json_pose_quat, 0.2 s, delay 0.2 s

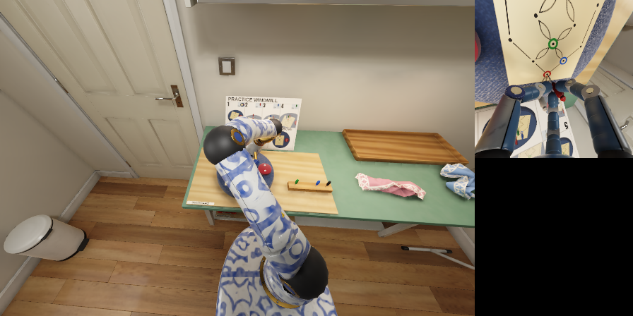R 565 123 906, 21 44 -87, 36 80 49, 9, tips 0 -12 144, 12 5 144, -12 6 145. Base. Head 0 50. Camera 17 151 1539, 64 0 -77, 0 -100 0
{"arm": {"position": [0.565, 0.123, 0.906], "rotation": [0.056, 0.203, 0.946, 0.247], "gripper": 0.009, "thumb": [0.000, -0.012, 0.144], "index": [0.012, 0.005, 0.144], "middle": [-0.012, 0.006, 0.145]}, "base": [0.000, 0.000, 0.000], "head": [-0.001, 0.878]}

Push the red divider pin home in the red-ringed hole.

{"arm": {"position": [0.566, 0.123, 0.905], "gripper": 0.000, "thumb": [0.000, -0.011, 0.144], "index": [0.008, 0.004, 0.143], "middle": [-0.008, 0.005, 0.143]}, "head": [-0.004, 0.879]}
